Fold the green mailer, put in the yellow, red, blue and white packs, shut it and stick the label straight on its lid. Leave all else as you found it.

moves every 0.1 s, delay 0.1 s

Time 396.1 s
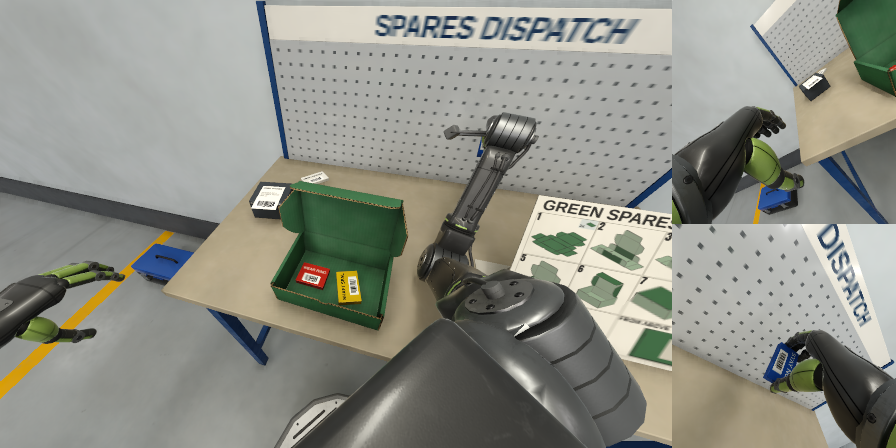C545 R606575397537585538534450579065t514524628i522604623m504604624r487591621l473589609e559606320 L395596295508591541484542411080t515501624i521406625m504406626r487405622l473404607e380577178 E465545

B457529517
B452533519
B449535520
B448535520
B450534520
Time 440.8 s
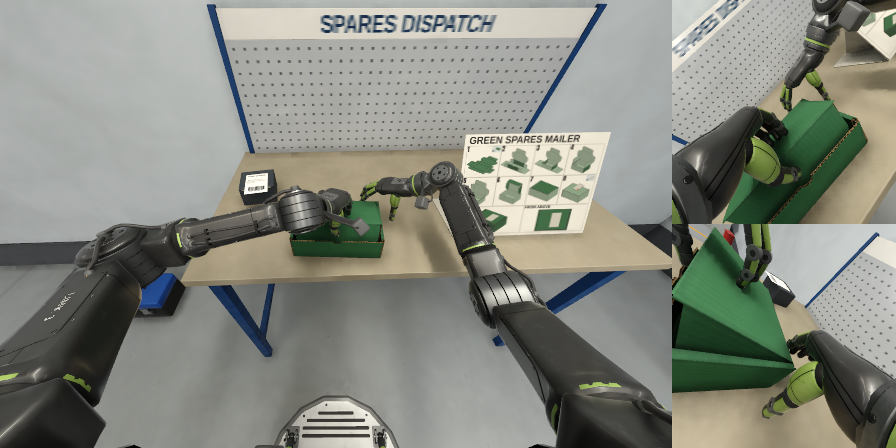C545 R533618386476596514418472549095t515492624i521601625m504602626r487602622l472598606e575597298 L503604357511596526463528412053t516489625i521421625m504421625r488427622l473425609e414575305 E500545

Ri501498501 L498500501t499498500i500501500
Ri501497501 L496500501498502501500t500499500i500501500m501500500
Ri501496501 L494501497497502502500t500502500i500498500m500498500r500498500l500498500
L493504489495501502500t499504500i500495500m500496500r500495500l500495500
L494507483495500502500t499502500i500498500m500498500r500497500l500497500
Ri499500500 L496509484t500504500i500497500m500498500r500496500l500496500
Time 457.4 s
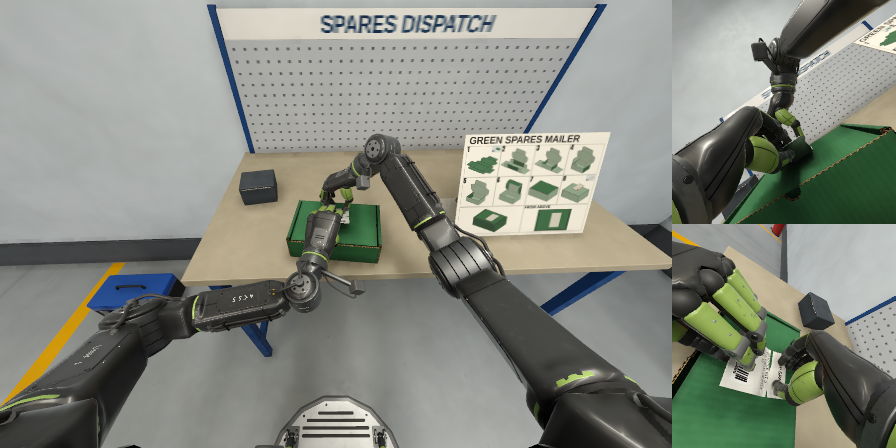C545 R501610376500600501405500532020t515531623i521565624m504566624r487570622l472572609e556585308 L500605358518553583486585449009t515465625i521440625m503442625r488444621l473443609e412603288 E500545

Rt499485504i500508502m500506502 Lt499508499l500494500
Ri501510502m499507502 Ll500495500
Rt499492501i501508502m499506502 Lt500501500
Rt499493501i501506501 Lt500499500
Rt499493501i500504501 L500498497t500497500
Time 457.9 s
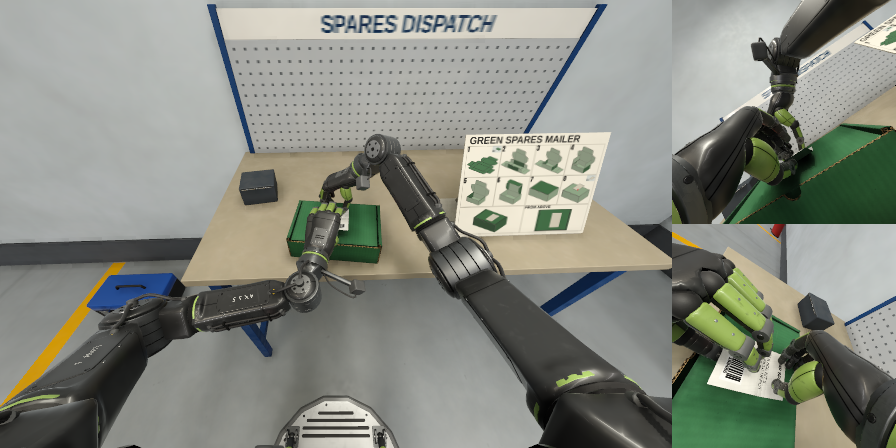C545 R500610376500600501405499532027t516528624i521570625m504569625r487570622l472572609e556585308 L500605358518553583486585449029t515478624i521435625m504434625r488434622l473432609e413603288 E500545

Rm500503501 L498497490t500496500
Rt499496500 L497496484t500496500
Ri500501500m501500500 L496495481t500496500e494499496
Ri499500500m500499500 L490493481t500506500i500491500m500491500r500491500l500491500
Rt498500500i499499500 L472489485t501508500
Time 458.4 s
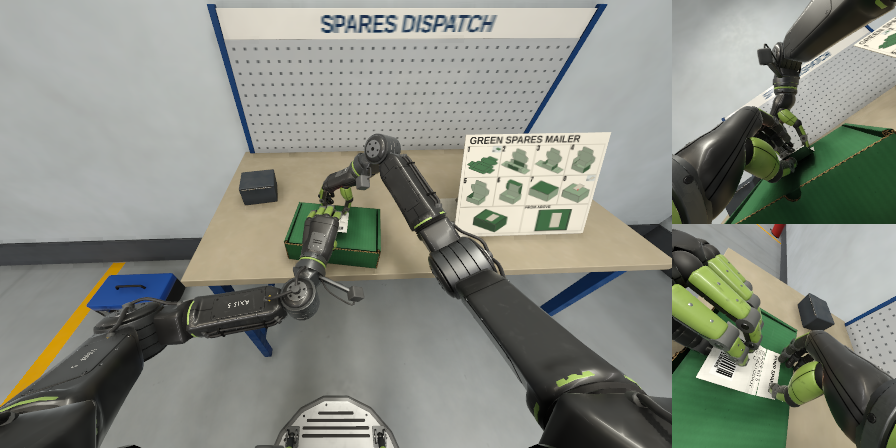C545 R500610376500600501405499532036t516521625i522572626m504572626r487570622l472572609e556585308 L499604353518553583486585449025t514475624i521435625m504434625r488434622l473432609e411604286 E500545

Rt499501500m500498500 L457488493498502501500t500507500
Rt499502500i500498499m500498499 L457489499495506503500t500502500e451466484
R502501499499499499500i500497499 L462491502493509503500e454460484
R503494497499495500500t499503500 L466493502492510503500e458459481
R503489490500492500500t499503500i500498500 L467493502491510504500t500508500i500492500m501492500r500492500l500492500
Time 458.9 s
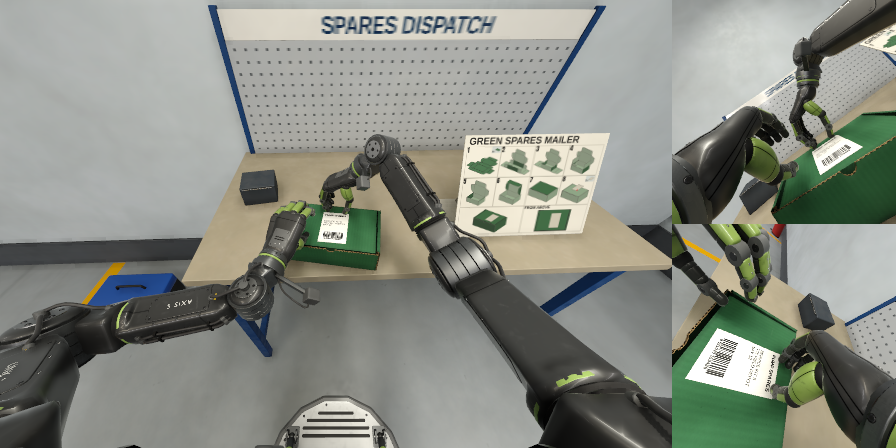C545 R501610376500600500405500530033t515522625i521570625m504569625r487570622l472572609e556584308 L478599350524560576478580444040t515481624i521426625m503425625r488425622l473423609e385586276 E500545

R501490477t500502500 L466492502491510504500t500510500i500490500m501490500r500490500l500493500
R499497470t501501500 L467493500492510503500
R499504480t501500500 L467494500492510503500l500496500
R500507493 L467495502491510503500
R501508499 L469495503492510503500
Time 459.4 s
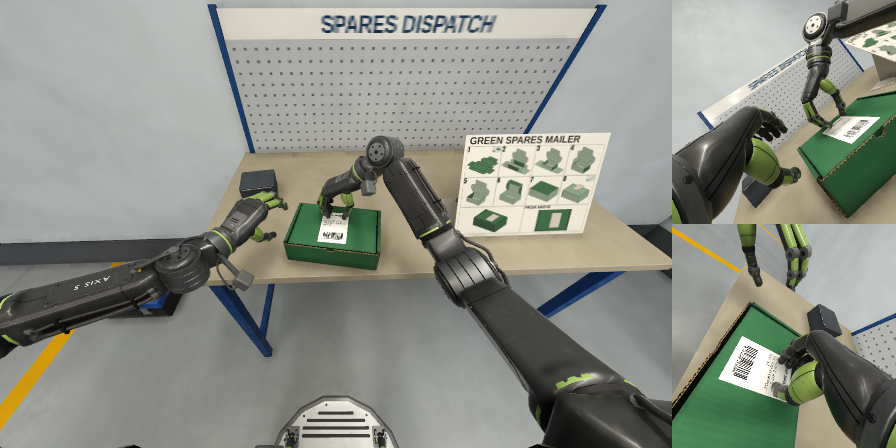C545 R500608367500600501403500525030t515524625i521569625m504569625r487570622l472572609e560590305 L459596351533573560462568438060t515490624i521416625m504416625r488416622l473414609e372567262 E500545

R501508500 L473495503493509503500
L484496501496505502500
R501504499 L494497500
L501500499499501500500
Ri500501500
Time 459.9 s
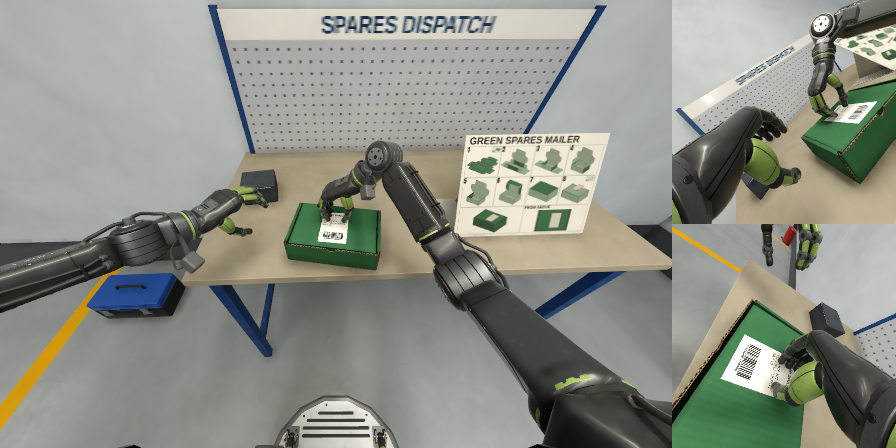C545 R500610367500600500403500525030t515524624i521569625m504569625r487570622l472572609e560591305 L449595352536579550453562437060t515491624i521416625m504415625r488415622l473413609e370558259 E500545

hold
L501499499
hold
R502500499m500500501
R502493499
R501487498
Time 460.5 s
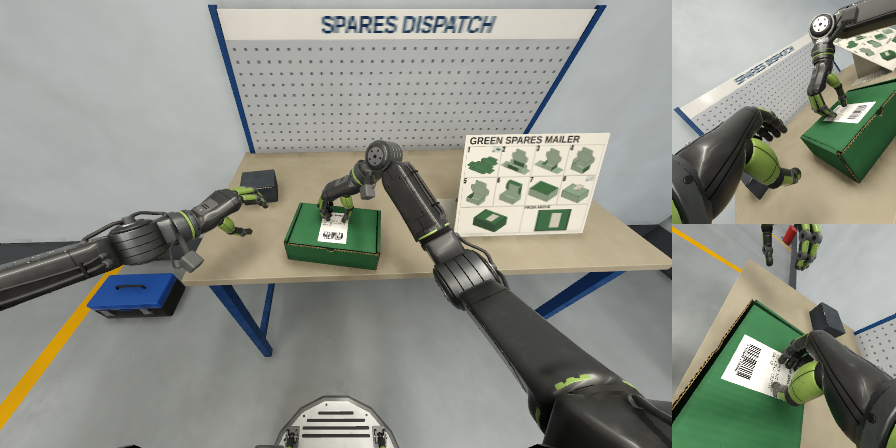C545 R501610367501600500403501525030t515524624i521569625m504569625r487570622l472572609e560591305 L449595351537579549453561437060t515491624i521416625m504415625r488415622l473413609e370558258 E500545

R500487495500502501500e504496502
R500491491500504501500e508499500
R500496488500505500500e509503497
R500501490500504500500e507505496
R500507495e504505497
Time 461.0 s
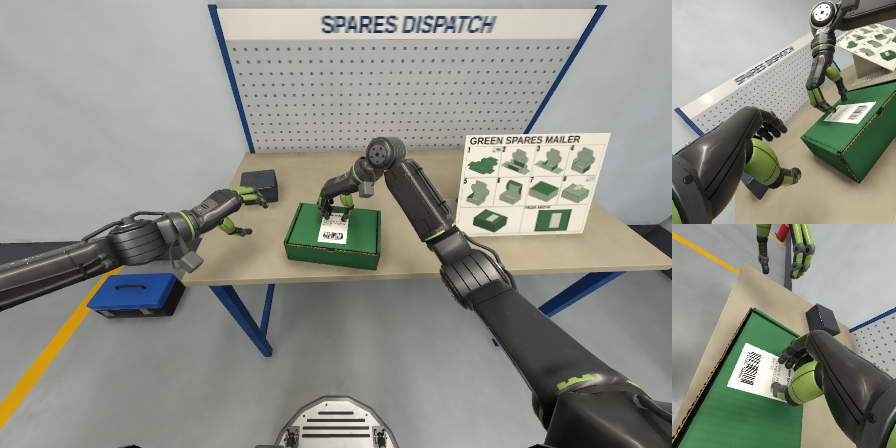C545 R500606363500600500405500531030t515524624i521570625m504569626r487570622l472572609e563591304 L449595351536579550453562437060t515491624i521416625m504415625r488415622l473413609e369558258 E500545

R500510498
R501512499
R501509499
R501504499
R502500499m500501500
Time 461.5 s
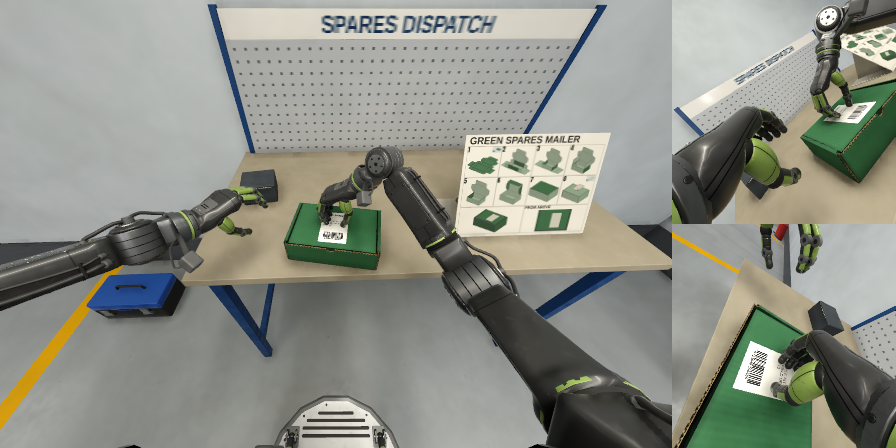C545 R500610363500600500405500531030t515524624i521570625m504569625r487570622l472572609e564593304 L449595351537579550453562437060t515491624i521416625m504415625r488415622l473413609e369558258 E500545

R502493499
R501488496
R499487488
R498491480e510500498
R497496476e513501497
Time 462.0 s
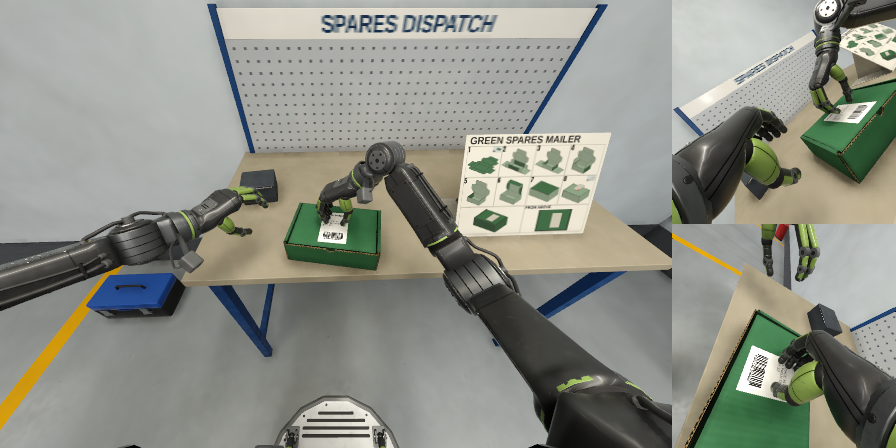C545 R499606360500600500405500531031t515524624i521570625m504570625r487570622l472572609e564592303 L449595351537579549453561437060t515491624i521416625m504415625r488415622l473413609e370558258 E500545

R498501480
R499507489
R500511497
R501513500
R501510500
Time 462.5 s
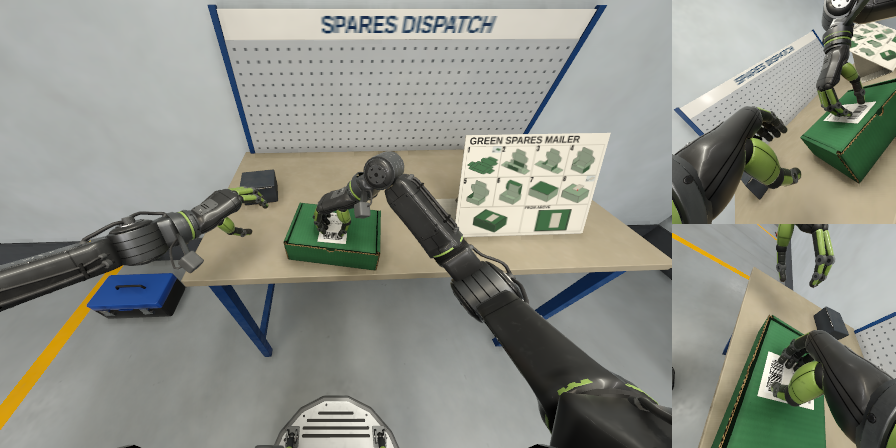C545 R498611354500600500405500531030t515524624i521570625m504569625r487570622l472572609e569596301 L449595351537579549453561437060t515491624i521416625m504415625r488415622l473413609e370558258 E500545

hold
hold
hold
R501496499
R503486498500501500500t500494500i500506500m500507500r500506500l500507500
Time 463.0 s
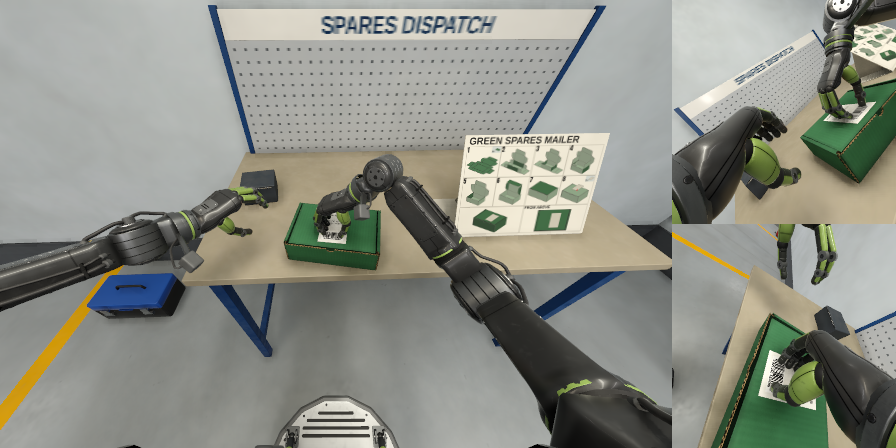C545 R498611354500600500405500531031t515524624i521570625m504570625r487570622l472572609e568596301 L449595351537579550453562437060t515491624i521416625m504415625r488415622l473413609e369558259 E500545

R511475496502503502500t500481500i500518500m500519500r500518500l500518500
R523472492503505504500t500476500i500524500m500524500r501519501l500520499
R537479488504507507500m500518500r500517500l501513498
R546487486505509509500i500509500r500510499l500507497
R550491486505511509500
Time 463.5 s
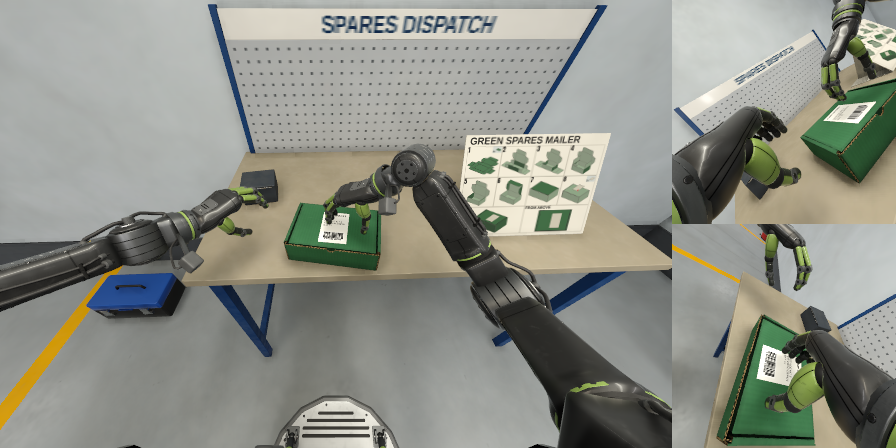C545 R512599350491599507410489541079t515500625i521594625m504594625r487592622l473592608e582598295 L450595351537579550453562437060t515491624i521416625m504415625r488415622l473413609e370558258 E500545

R550492486504511509500
R549492485504510509500r500501500
R548492486505510508500
R549492486505511508500
R549492485505511509500e528508455
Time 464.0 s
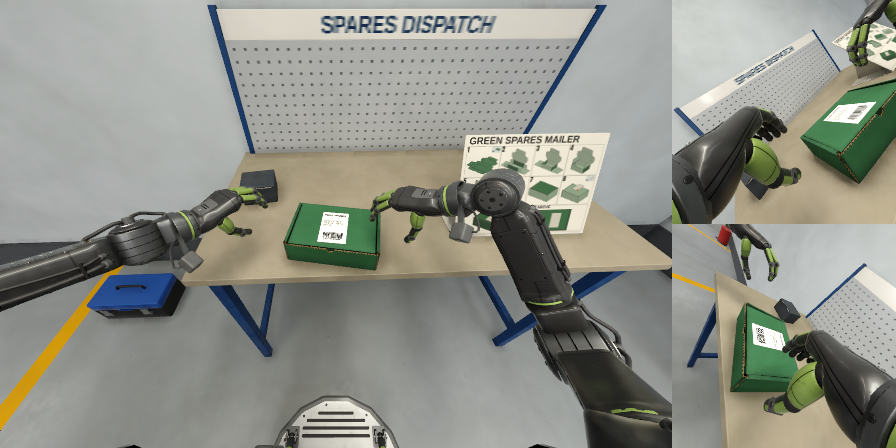C545 R539595343477595520423470557080t515499624i521594626m504594625r487595622l473592608e603603274 L449595351537579549453562437060t515491624i521416625m504415625r488415622l473413609e369558258 E500545

R548493485505511509500e522508454
R545494487505510508500e517506457
R528496492503506505500
R509498497
hold
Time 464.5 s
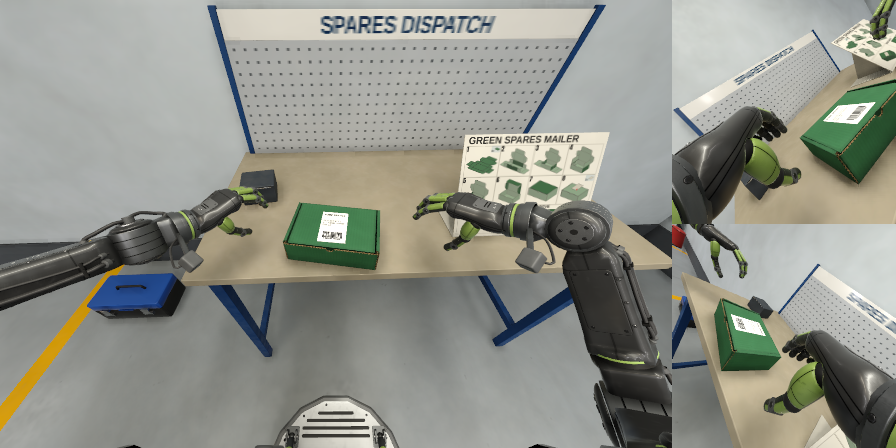C545 R556592339470590531436457564080t515499624i521594626m504594625r487595622l473592608e610606257 L449595352536579549453561437060t515491624i521416625m504415625r488415622l473413609e369558259 E500545

hold
hold
hold
hold
hold
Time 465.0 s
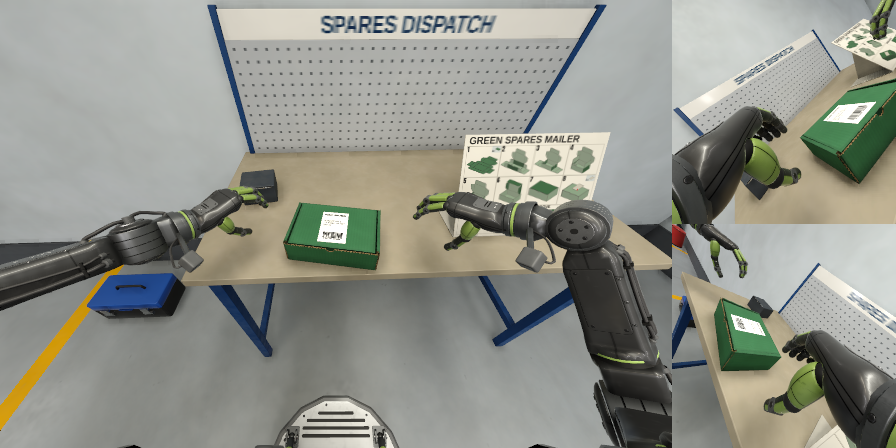C545 R556592339470591530436457564080t515499624i521594626m504594625r487595622l473592608e610606257 L449595352536579549453561437060t515491624i521416625m504415625r488415622l473413609e369558259 E500545

hold
hold
hold
hold
hold
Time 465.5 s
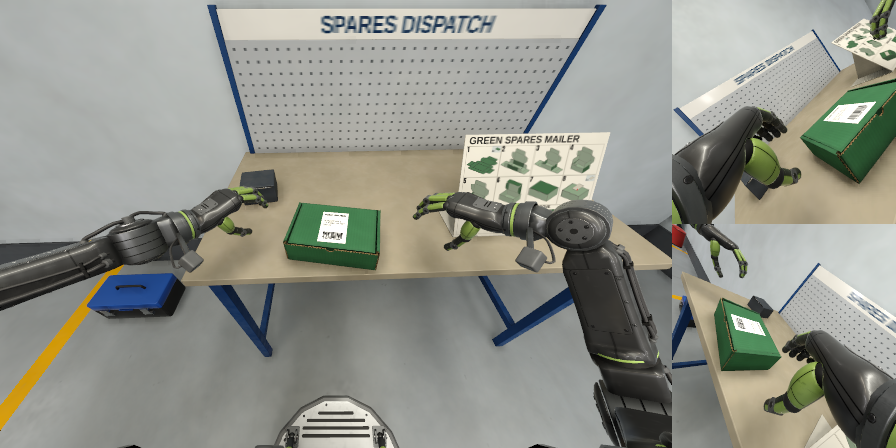C545 R556592339470591530436458564080t515499624i521594626m504594625r487595622l473592608e610606257 L449595352536579549453561437060t515491624i521416625m504415625r488415622l473413609e369558259 E500545

hold
hold
hold
hold
hold
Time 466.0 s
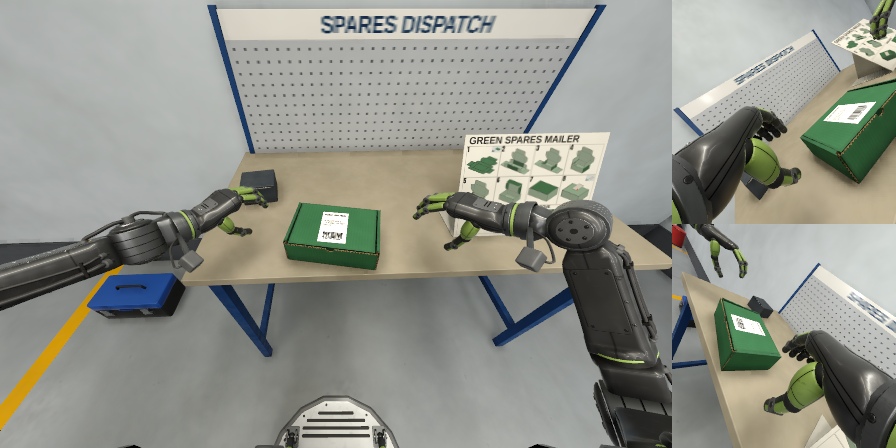C545 R556592339470591530436458564080t515499624i521594626m504594625r487595622l473592608e610606257 L449595352536579549453561437060t515491624i521416625m504415625r488415622l473413609e369558259 E500545

done
